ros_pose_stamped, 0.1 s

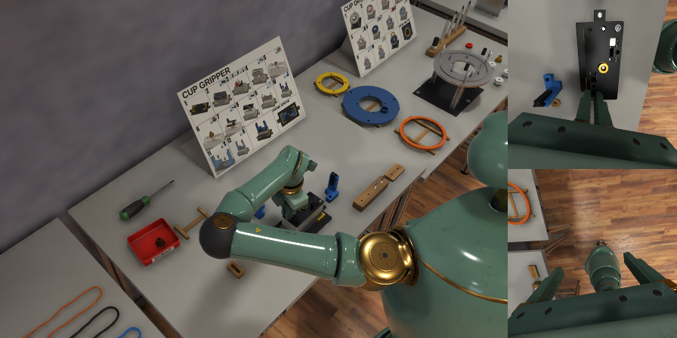R 330 -360 232, 0 0 -100, -77 -64 0, 110. L 388 315 98, 0 -1 -100, -96 -28 0, 8. Base. Camera -325 598 1184, 63 -16 -76, -26 -97 0
right_pose: {position: {x: 0.3301, y: -0.3602, z: 0.2323}, orientation: {x: -0.907, y: 0.422, z: 0.002, w: 0.000}}
right_gripper: {position: 0.1100}
left_pose: {position: {x: 0.3878, y: 0.3153, z: 0.0983}, orientation: {x: 0.799, y: -0.601, z: 0.003, w: 0.002}}
left_gripper: {position: 0.0080}
base: {forward: 0.0000, left: 0.0000, turn_left: 0.000}

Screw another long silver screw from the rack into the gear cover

right_pose: {position: {x: 0.3299, y: -0.3596, z: 0.2326}, orientation: {x: -0.907, y: 0.422, z: 0.002, w: 0.000}}
left_pose: {position: {x: 0.3876, y: 0.3176, z: 0.0979}, orientation: {x: 0.639, y: -0.769, z: 0.001, w: -0.002}}
left_gripper: {position: 0.0000}
base: {forward: -0.0001, left: 0.0001, turn_left: 0.001}
